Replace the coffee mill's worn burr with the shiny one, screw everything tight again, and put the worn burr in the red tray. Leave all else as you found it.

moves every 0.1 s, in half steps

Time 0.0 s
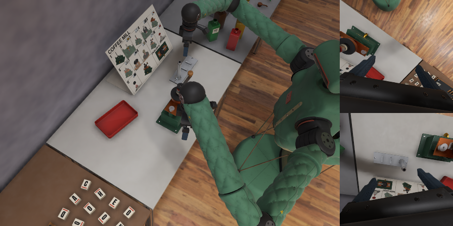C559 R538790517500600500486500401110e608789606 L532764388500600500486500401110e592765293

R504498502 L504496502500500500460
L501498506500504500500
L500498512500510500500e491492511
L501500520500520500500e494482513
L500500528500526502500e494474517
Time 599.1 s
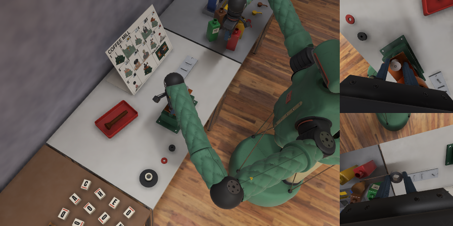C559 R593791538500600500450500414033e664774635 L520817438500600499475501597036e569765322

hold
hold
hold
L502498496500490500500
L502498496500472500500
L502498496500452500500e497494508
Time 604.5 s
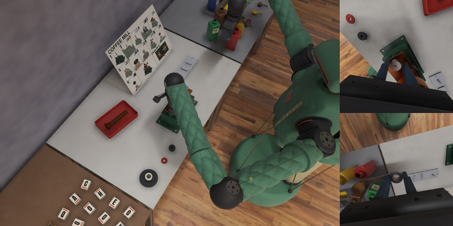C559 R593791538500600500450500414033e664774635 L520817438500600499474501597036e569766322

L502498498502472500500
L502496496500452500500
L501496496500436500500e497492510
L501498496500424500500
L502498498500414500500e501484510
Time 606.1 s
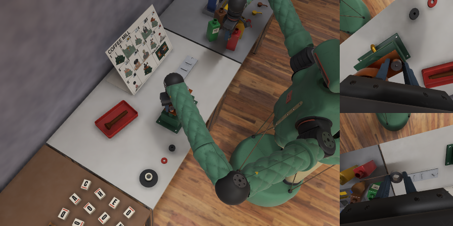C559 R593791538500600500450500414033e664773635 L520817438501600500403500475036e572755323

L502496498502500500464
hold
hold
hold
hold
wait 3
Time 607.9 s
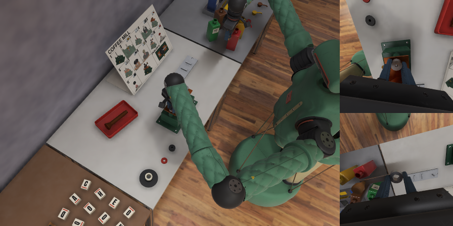C559 R593791538500600500450500414033e664774635 L521817438500600499442501581026e570763322

L500498498500570500500
L500498498500556500500
L500498498500538500500e493510507
hold
L500498500500504500500
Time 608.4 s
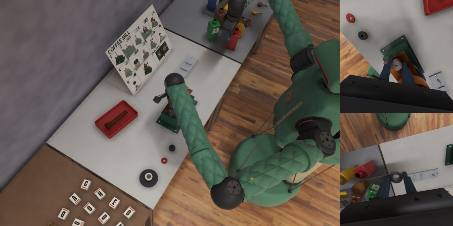C559 R593791538500600500450500414033e664774635 L521817438500600499474501597026e569765321

hold
hold
L500498500500498500515
L500498500500498500510
hold
hold
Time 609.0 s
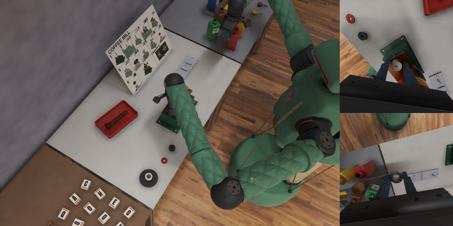C559 R593791538500600500450500414033e664774635 L520817438500600500474501597036e569765322

L502498500
hold
hold
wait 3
L502496498500490500500
L502496498500474500500
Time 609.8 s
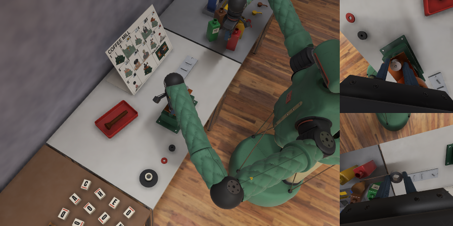C559 R593791538500600500450500414033e664774635 L520817438500600499471501596036e569765322

L502498496502454502500
L502498496502436502500e499490506
L502496496500424500500
L502496498500416500500e498484512
L500498498500412500500
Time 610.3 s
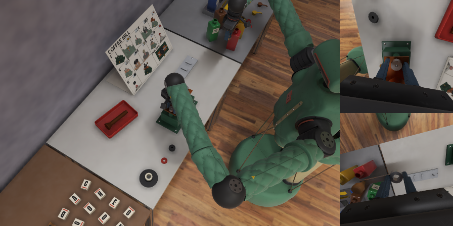C559 R593791538500600500450500414033e664774635 L520817438500600500427500569036e570761322

L500498498500410500500e498486512
L502496498502412500500
L502496498502418500500e499486510
L502498496500430500500
L502496498500444500500
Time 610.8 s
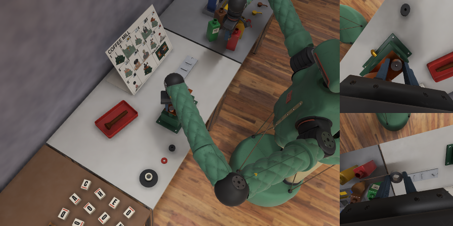C559 R593791538500600500450500414033e664773635 L520817438500600500400500491036e572757322

L502498498500464500500
L502498498500484500500e497498510
hold
hold
hold
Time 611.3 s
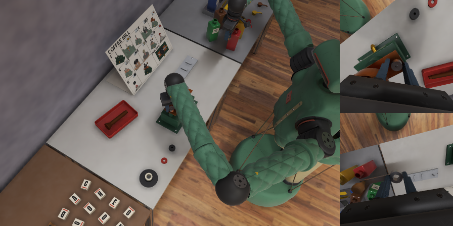C559 R593791538500600500450500414033e664774635 L520817438500600500403500474036e572755323

L502496498500500500464
hold
hold
hold
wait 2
L502496498500510500500
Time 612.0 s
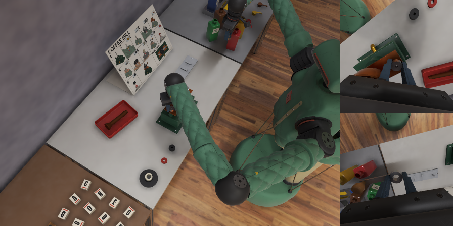C559 R593791538500600500450500414033e664774635 L520817438500600500403500474026e572755323

L502496498500528500500
L502496498500548500500e489516507
L502496498500564500500
L502496498500576500500e487520506
L502496498500584500500
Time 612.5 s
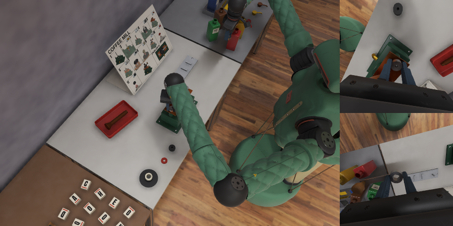C559 R593791538500600500450500414033e664773635 L520817438500600500402500521026e571759322

L502496498500588500500e489524507
L502496498500590500500
L502496498500586500500e489522507
L502496498500582500500
L502496498500572500500
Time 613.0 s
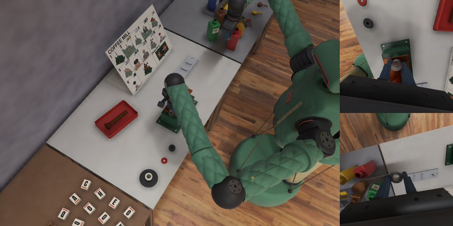C559 R593791538500600500450500414033e664774635 L520817438500600500448500585026e570764321

L500496500500556500500e491514509
L500496500500536500500
L500496500500516500500
L500496500500504500500
hold
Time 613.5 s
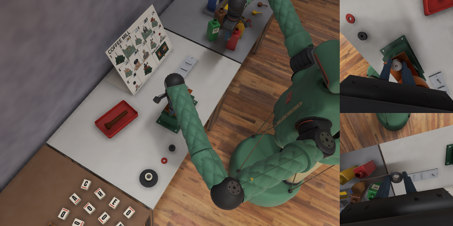C559 R593791538500600500450500414033e664774635 L520817438500600500474500597026e569765321

hold
L500496500500500500515
L500496500500500500510
hold
hold
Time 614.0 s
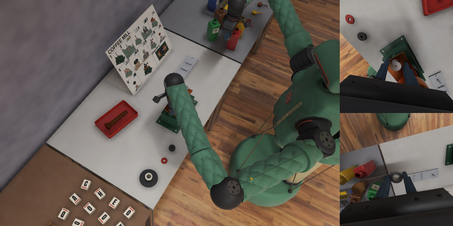C559 R593791538500600500450500414033e664774635 L520817438500600500475500597036e569765322

L504498499
hold
hold
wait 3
L502498496500490500500
L502498496500472500500
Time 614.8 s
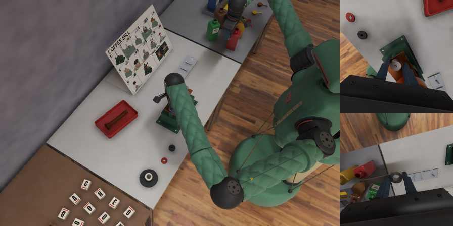C559 R593791538500600500450500414033e664774635 L520817438500600500470500595036e569765322

L502498496500452500500e497494508
L502498498500434500500
L502498498500422500500e499488510
L502498498500416500500
L502496498500414500500e499486508
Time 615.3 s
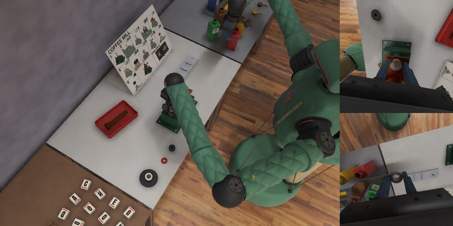C559 R593791538500600500450500414033e664774635 L520817438500600499417500556036e570762322

L502498496500412500500
L502496496500412500500e501484508
L502498498502420500500
L500496498500430500500e499488510
L500496498500442500500
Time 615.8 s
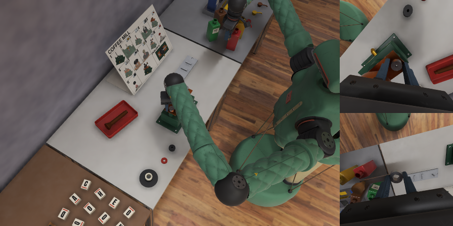C559 R593791538500600500450500414033e664774635 L520817438501600500400500491036e572757322

L502496498500464500500
L502498498500484500500
L502498498
L502498498
hold
L502498498500500502464
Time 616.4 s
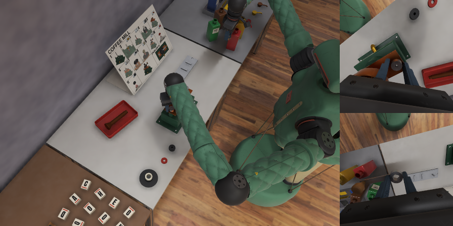C559 R593791538500600500450500414033e664774635 L520817438501600500403500474036e572756323

hold
hold
hold
hold
hold
L502496498502510498500
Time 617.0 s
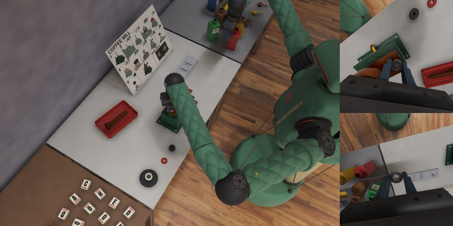C559 R593791538500600500450500414033e664774635 L520817438500600500403500475026e572756323

L502496498500528498500e491510507
L502498498500548500500
L502498498500564500500e489518507
L502498498500576500500
L502498498500584500500e487524506
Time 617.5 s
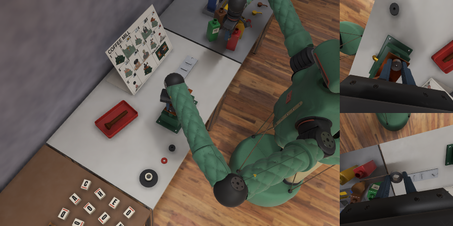C559 R593791538500600500450500414033e664774635 L520817438500600500404500529026e571759322

L502496498500588500500
L502496500500590500500e487524506
L502496500500586500500
L502496498500582500500e489520507
L500496498500570500500
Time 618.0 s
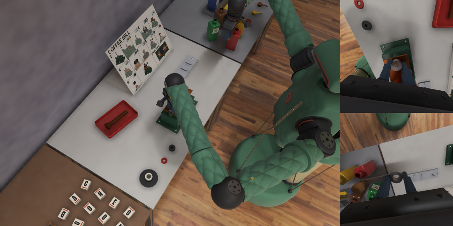C559 R593791538500600500450500414033e664773635 L520817438500600500447500585026e570764321

L500496498500558500500
L500496500500538500500
L500496500500518500500
hold
hold
L500496500500500500515
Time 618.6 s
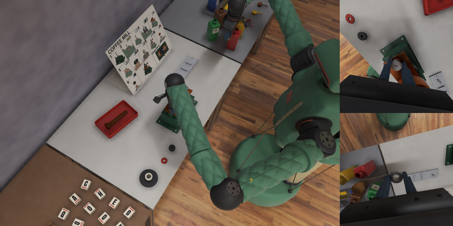C559 R593791538500600500450500414033e664773635 L520817438500600500475500597026e569766321

L500496500500500500510e495498509
hold
hold
hold
L502498496500498500500
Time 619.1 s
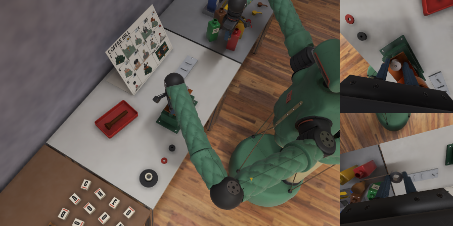C559 R593791538500600500450500414033e664773635 L520817438500600500475500597036e569765321

hold
hold
L502498498500498500500
L502498498500482500500
L502498498500462500500
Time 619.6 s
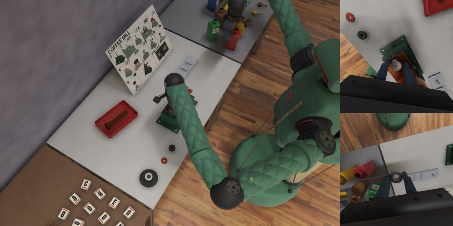C559 R593791538500600500450500414033e664773635 L520817438500600500469500595036e569765321

L502498498500442500500e499492510
L502498496500430500500
L502496496500420500500e499488510
L500496498500414500500
L502496498500412500500e499484510
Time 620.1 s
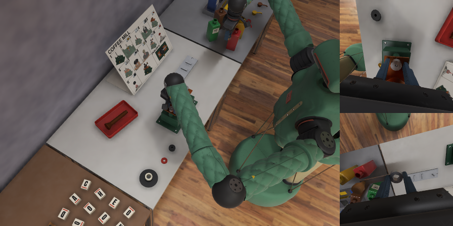C559 R593791538500600500450500414033e664773635 L520817438500600499417500556036e570761322

L502498498500412500500
L502496498502414502500e501484510
L502498498502422500500
L502496498500436500500
L500496498500452500500e496490512
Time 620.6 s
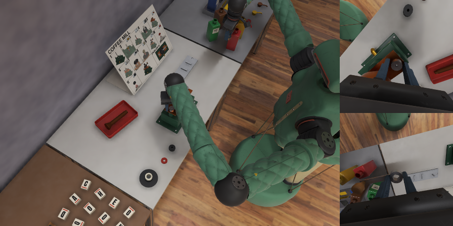C559 R593791538500600500450500414033e664774635 L520817438500600500401500486036e572757322

L500498498500474500500
hold
hold
hold
L502498498500500500464
hold
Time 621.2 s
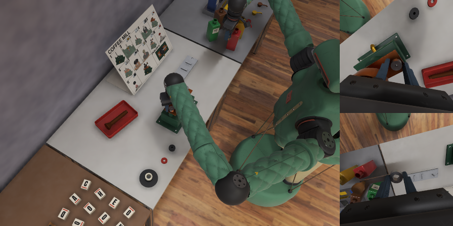C559 R593791538500600500450500414033e664773635 L520817438500600500403500475036e572756323

hold
hold
hold
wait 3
L502496498500510500500
L502496498500528500500
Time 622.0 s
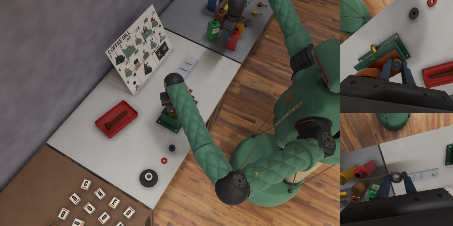C559 R593791538500600500450500414033e664774635 L520817438500600500403500477026e572756323

L502498498500546500500
L502498498500564500500e491518505
L502496498500576500500
L502498498500584500500e489522505
L502498498500590500500
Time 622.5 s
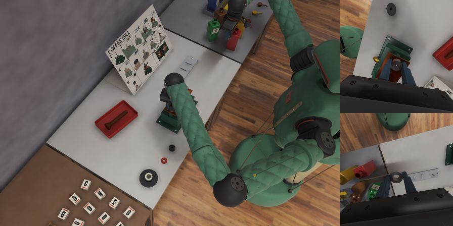C559 R593791538500600500450500414033e664774635 L520817438500600499407500537026e571760322

L500498498500590500500e487524504
L500498498500586500500
L500498498500580500500e489522505
L500498498500570500500
L500498498500558500500
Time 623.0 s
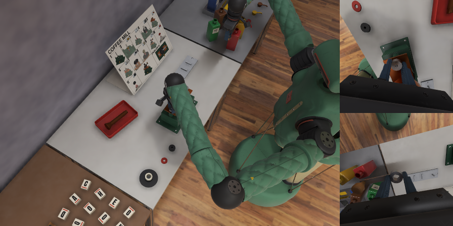C559 R593791538500600500450500414033e664774635 L521817438500600499453500588026e569765322

L498498500500538500500e493510507
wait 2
L498498500500500500500
hold
L498498500500500500515
L498498500500500500510
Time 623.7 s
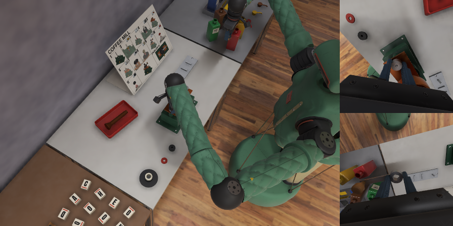C559 R593791538500600500450500414033e664774635 L520817438500600499474500597026e569765322

hold
hold
hold
L504496497
hold
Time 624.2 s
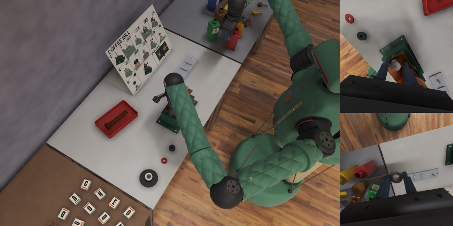C559 R593791538500600500450500414033e664774635 L520817438500600499474501597036e569765322

hold
L502498496500490500500
L502498496500472500500
L502496498502452500500
L502496498502436500500e497490508
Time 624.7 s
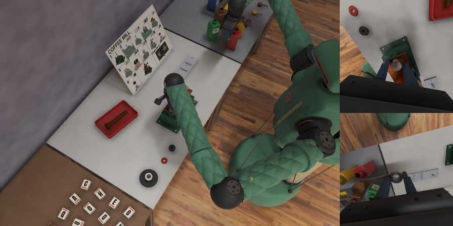C559 R593791538500600500450500414033e664774635 L520817438500600500456500590036e569765321

L502498498500424500500
L502496498500418500500e498484512
L502498498500412500500
L500496498500410500500e501486510
L501498496500412500500
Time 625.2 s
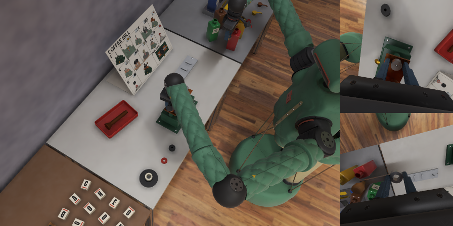C559 R593791538500600500450500414033e664774635 L520817438500600500406500533036e571760322

L502496496500420500500e499486510
L502498498500430500500
L502496498500444500500
L502498498500462500500
hold
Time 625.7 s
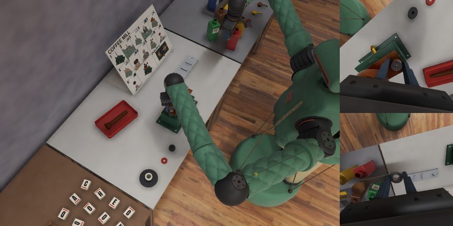C559 R593791538500600500450500414033e664773635 L520817438500600500403500476036e572757323

L502498498500496500500
hold
hold
L502498498500500500464
hold
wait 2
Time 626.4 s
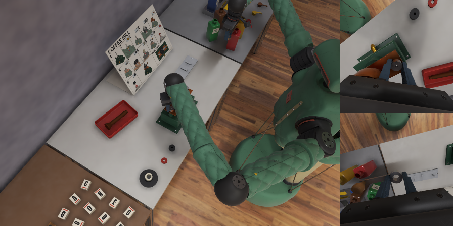C559 R593791538500600500450500414033e664773635 L520817438501600500403500474027e572757323

hold
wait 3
L502496498502504500500
L502496498502512500500e495502507
L502496498500520500500
L502496498500526500500
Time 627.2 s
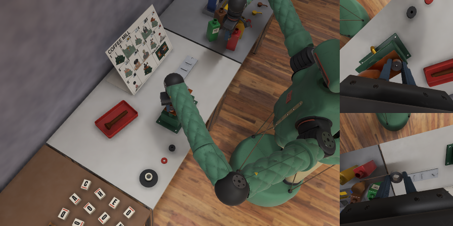C559 R593791538500600500450500414033e664773635 L520817438500600500401500484026e572756323

L502496498500530500500
L502496498500534500500
L502496498500536500500
L502496498500536500500e493510507
L502496498502536500500
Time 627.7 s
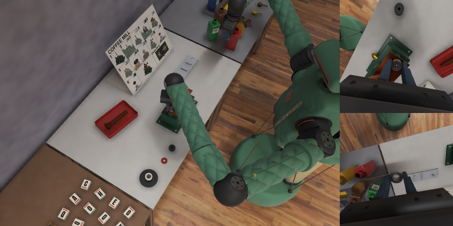C559 R593791538500600500450500414033e664774635 L520817438500600499401500511026e571758322

L502496498502536500500
L502496498500538500500
L502498498500536500500e491510509
L502498498500536500500
L500498498500534500500
